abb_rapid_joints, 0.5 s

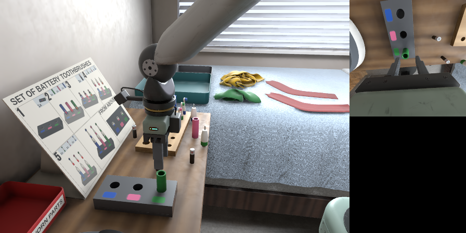R joints 10 22 -1 110 1 48 -12, 503 -93 122, 0 0 -100, 0 -100 0, 42. Torso joints 469. Base. Camera 386 398 467, 15 -89 -43, -99 -17 -1
MoveAbsJ [10.3,22.2,-1.3,109.8,0.6,47.9,-11.9], vmax, fine, tool0;
g_MoveTo 41.7;
Set_torso [469.4];
Set_base [0.0,0.0,0.0];

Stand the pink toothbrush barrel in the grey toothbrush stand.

MoveAbsJ [20.4,20.7,-3.9,104.6,1.7,54.6,-25.0], vmax, fine, tool0;
